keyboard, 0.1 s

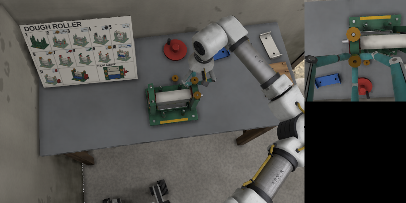R 159 1002 418, 0 100 0, -90 0 43, 27, tips 0 -20 199, 16 10 199, -19 10 200. Base. Camera 1179, 0 95 31, 100 0 0

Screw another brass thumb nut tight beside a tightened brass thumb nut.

> q13 z5 thumb 0 -2 0 index 2 2 0 middle -1 0 0
